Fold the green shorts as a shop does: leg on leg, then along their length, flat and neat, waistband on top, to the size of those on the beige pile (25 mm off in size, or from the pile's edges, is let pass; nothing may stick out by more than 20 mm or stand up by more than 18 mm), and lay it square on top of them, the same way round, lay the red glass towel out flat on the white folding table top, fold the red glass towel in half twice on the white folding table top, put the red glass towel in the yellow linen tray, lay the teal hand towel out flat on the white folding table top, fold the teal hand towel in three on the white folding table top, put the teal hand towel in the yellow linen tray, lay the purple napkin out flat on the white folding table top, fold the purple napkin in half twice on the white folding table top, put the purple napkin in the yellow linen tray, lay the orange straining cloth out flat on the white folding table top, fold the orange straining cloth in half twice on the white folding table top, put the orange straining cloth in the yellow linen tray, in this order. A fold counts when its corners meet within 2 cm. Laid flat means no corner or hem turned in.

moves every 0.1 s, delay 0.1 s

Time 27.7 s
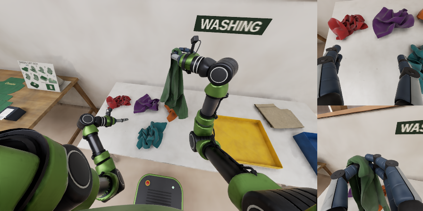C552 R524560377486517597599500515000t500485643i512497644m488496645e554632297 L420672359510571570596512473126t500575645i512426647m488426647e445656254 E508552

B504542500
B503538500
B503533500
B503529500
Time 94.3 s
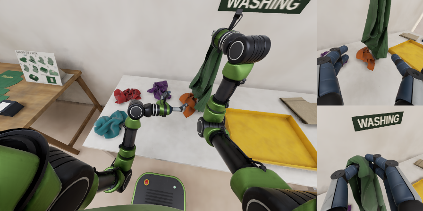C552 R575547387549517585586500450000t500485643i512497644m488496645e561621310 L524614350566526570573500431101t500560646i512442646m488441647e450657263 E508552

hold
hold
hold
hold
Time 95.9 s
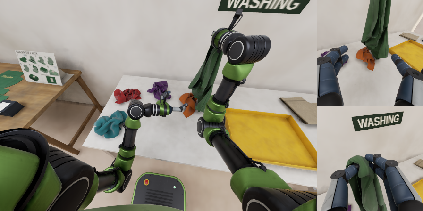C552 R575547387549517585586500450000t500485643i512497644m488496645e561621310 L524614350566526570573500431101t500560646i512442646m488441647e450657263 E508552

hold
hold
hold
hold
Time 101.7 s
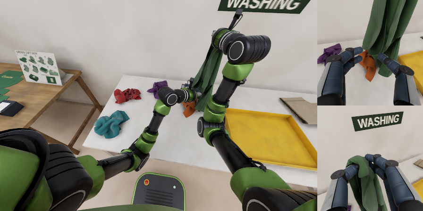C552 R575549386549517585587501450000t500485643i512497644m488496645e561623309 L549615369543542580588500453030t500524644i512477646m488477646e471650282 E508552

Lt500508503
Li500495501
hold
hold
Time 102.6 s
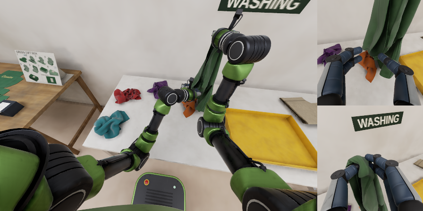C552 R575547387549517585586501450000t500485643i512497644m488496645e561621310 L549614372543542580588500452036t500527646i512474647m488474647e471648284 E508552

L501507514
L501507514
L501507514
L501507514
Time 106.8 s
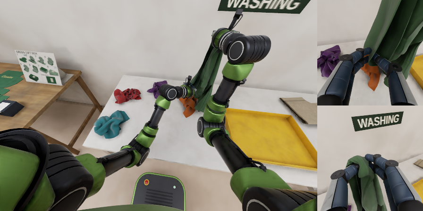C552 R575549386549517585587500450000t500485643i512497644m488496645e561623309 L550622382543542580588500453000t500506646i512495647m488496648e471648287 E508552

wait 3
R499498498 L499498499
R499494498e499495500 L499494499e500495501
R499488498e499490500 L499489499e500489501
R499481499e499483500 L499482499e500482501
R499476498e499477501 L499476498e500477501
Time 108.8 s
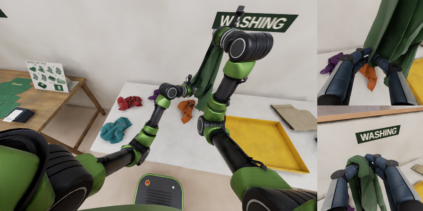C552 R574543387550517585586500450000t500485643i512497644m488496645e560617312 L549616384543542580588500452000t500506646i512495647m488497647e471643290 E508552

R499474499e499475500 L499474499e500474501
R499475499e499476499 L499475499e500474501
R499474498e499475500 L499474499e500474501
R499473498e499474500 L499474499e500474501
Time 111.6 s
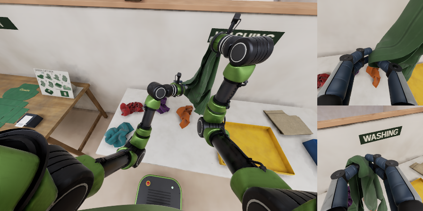C552 R569551382544527585589500454000t500485643i512497644m488496644e558620309 L529611380537542583591500459000t500506646i512496647m488497647e463647286 E508552

R495512492495498503500 L473480494500496500500
R495513492494498502500 L474479494500496500500
R494514492494497503500 L475478494500496500500
R494515491494497503500 L475475495500496500500
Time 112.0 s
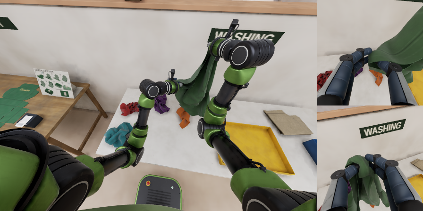C552 R567556380541534585590500457000t500485643i512497644m488496644e558621308 L520604378533542584593500463000t500506646i512496647m488497647e461647287 E508552

R495516491494497503500 L477473496500495500500
R496518491493497503500 L480471497500495500500
R496519492491497504500 L482471497500495500500
R496520492489497504500 L484470497500495500500
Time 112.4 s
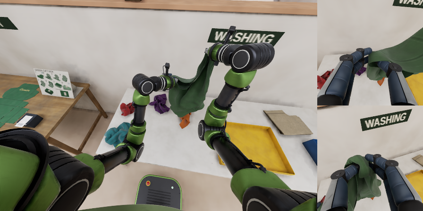C552 R565563377536542583592500460000t500485643i512497644m488496644e559623306 L512595377529542586595500469000t500506646i512496647m488497647e461645291 E508552

R496520492489498504500 L485470497500495500500
R496520492489498504500 L486469497500495500500
R496520492489498504500 L487468497500495500500
R496520493490498504500 L488467497500495500500
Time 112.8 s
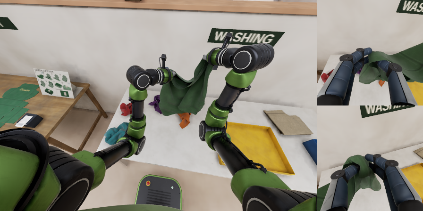C552 R564571375532555578593499463000t500485643i512497644m488496644e560623305 L507585377524542587597500474000t500506646i512496647m488497647e463641298 E508552

R496521493490498504500 L490467497500496500500
R497522493490498504500 L491466497500496500500
R497522493490498504500 L492466498500496500500
R498522493490498504500 L493466498500496500500
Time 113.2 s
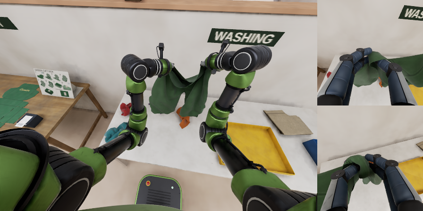C552 R563579373527565571594499465000t500485643i512497644m488496644e561625304 L504574376519543588598500479000t500506646i512496647m488497647e466634307 E508552

R498522493491498504500 L495466498500496500500
R497521493491498504500 L497466497501496500500
R497518495493498503500 L498471497500496500500
R498514496495499502500 L499477497
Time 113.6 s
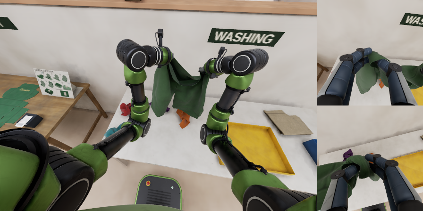C552 R562587371522574564595500468000t500485643i512497644m488496644e562627302 L502562376515542589599500484000t500506646i512496647m488497647e471624315 E508552

R499508497 L499486498
R499503498498500501500
hold
hold
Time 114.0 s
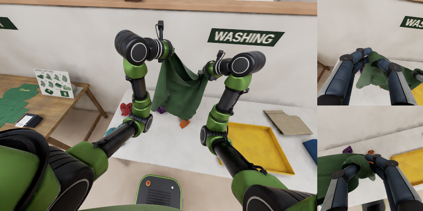C552 R562590370520577561595500468000t500485643i512497644m488495644e562628301 L502558376513543589599500485000t500506646i512496647m488497647e473619318 E508552

hold
hold
hold
hold
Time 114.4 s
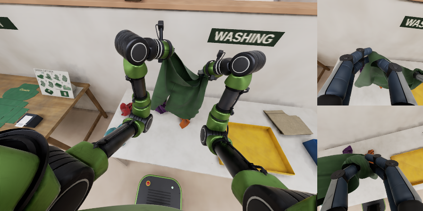C552 R562590370520577561595500468000t500485643i512497644m488495644e563628301 L502558376513543589599500485000t500506646i512496647m488497647e473619318 E508552

hold
hold
hold
hold
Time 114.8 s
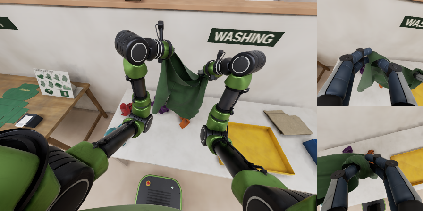C552 R562590370520577561595500468000t500485643i512497644m488495644e563628301 L502558376513543589599500485000t500506646i512496647m488497647e473619318 E508552

hold
hold
hold
hold
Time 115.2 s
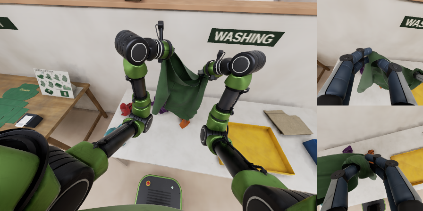C552 R562590370520577561595500468000t500485643i512497644m488495644e562628301 L502558376513543589599500485000t500506646i512496647m488497647e473619318 E508552

hold
hold
hold
hold
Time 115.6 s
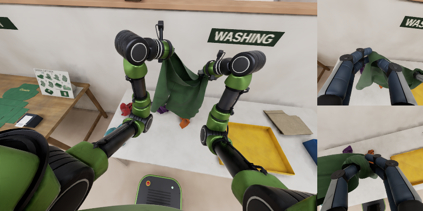C552 R562590370520577561595500468000t500485643i512497644m488495644e563628301 L502558376513543589599500485000t500506646i512496647m488497647e473619318 E508552

hold
hold
hold
hold
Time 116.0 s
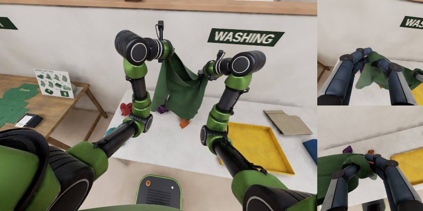C552 R562590370520577561595500468000t500485643i512497644m488495644e562628301 L502558376513543589599500485000t500506646i512496647m488497647e473619318 E508552

hold
hold
hold
hold
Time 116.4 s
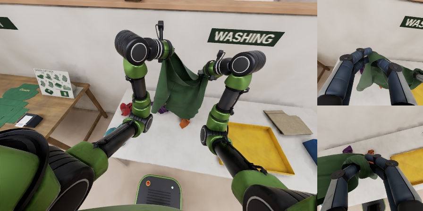C552 R562590370520577561595500468000t500485643i512497644m488495644e562628301 L502558376513543589599500485000t500506646i512496647m488497647e473619318 E508552

hold
hold
hold
hold
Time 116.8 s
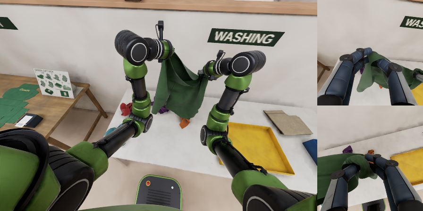C552 R562590370520577561595500468000t500485643i512497644m488495644e562628301 L502558376513543589599500485000t500506646i512496647m488497647e473619318 E508552

hold
hold
hold
hold
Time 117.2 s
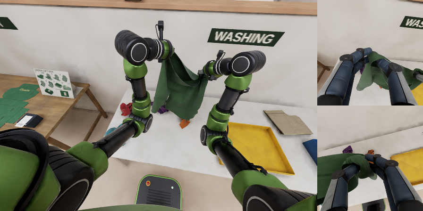C552 R562590370520577561595500468000t500485643i512497644m488495644e562628301 L502558376513543589599500485000t500506646i512496647m488497647e473619318 E508552

hold
hold
hold
hold
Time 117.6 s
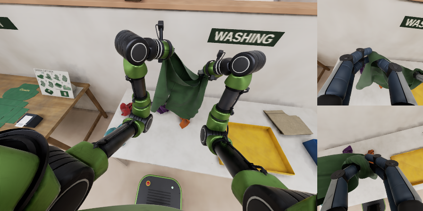C552 R562590370520577561595500468000t500485643i512497644m488495644e562628301 L502558376513543589599500485000t500506646i512496647m488497647e473619318 E508552

hold
hold
hold
hold
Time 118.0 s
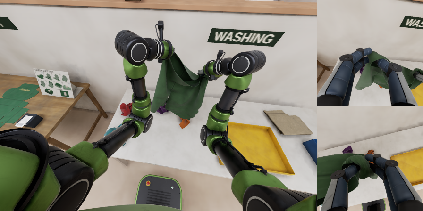C552 R562590370520577561595500468000t500485643i512497644m488495644e562628301 L502558376513543589599500485000t500506646i512496647m488497647e473619318 E508552

hold
hold
hold
hold
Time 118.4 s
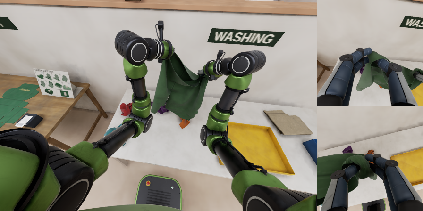C552 R562590370520577561595500468000t500485643i512497644m488495644e562628301 L502558376513543589599500485000t500506646i512496647m488497647e473619318 E508552

hold
hold
hold
hold
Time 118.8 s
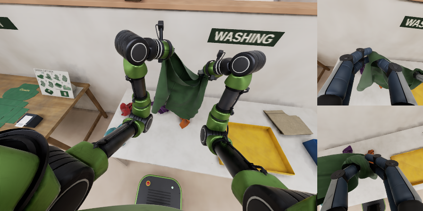C552 R562590370520577561595500468000t500485643i512497644m488495644e562628301 L502558376513543589599500485000t500506646i512496647m488497647e473619318 E508552

hold
hold
hold
hold
hold
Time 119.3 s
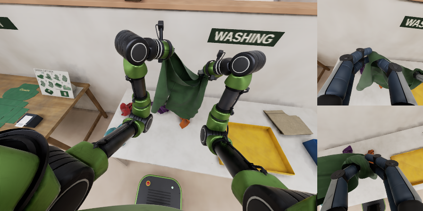C552 R562590370520577561595500468000t500485643i512497644m488495644e562628301 L502558376513543589599500485000t500506646i512496647m488497647e473619318 E508552

hold
hold
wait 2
R496504498
R492509499499500500500
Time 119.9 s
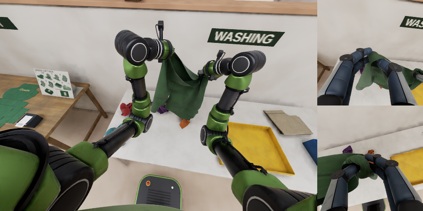C552 R562590370520577561595500468000t500485643i512497644m488495644e562628301 L502558376513543589599500485000t500506646i512496647m488497647e473619318 E508552

R486517499498499500500
R482523500497499500500
R480527500497500501500
R479528500497500501500
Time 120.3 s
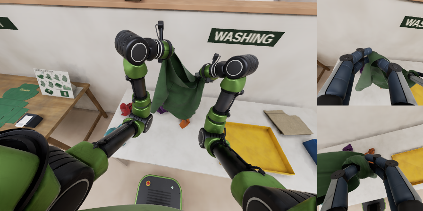C552 R558595371520578559595500469000t500485643i512497644m488495644e560631298 L502558376513543589599500485000t500506646i512496647m488497647e473619318 E508552

R479527500497500501500
R479526500497499501500
R483522500497500501500
R487518500
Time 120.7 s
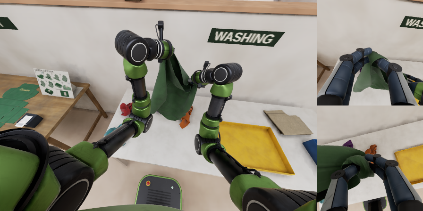C552 R551605371519581556595499469000t500485643i512497644m488495644e555636293 L502558376513543589599500485000t500506646i512496647m488497647e473619318 E508552

R492511500499500500500
hold
hold
hold
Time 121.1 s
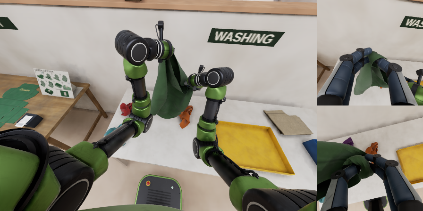C552 R548610371519582555595499469000t500485643i512497644m488495644e553638290 L502558376513543589599500485000t500506646i512496647m488497647e473619318 E508552

hold
Rt500524487i500483489m500482488
Rt500512494i500498497m500497496
Rt500486502i500528504m500528504
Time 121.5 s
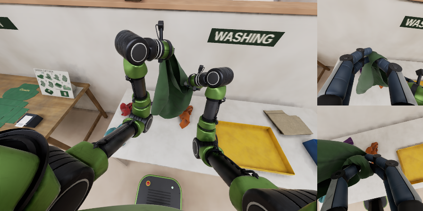C552 R548610371518582555595499469000t500485643i512497644m488495644e553638290 L502558376513543589599500485000t500506646i512496647m488497647e473619318 E508552

Rt500468503i500546504m500550503
Rt500462503i500544503m500549502
Rt500474501i500532500m500533499
Rt500488499i500516498m500515498
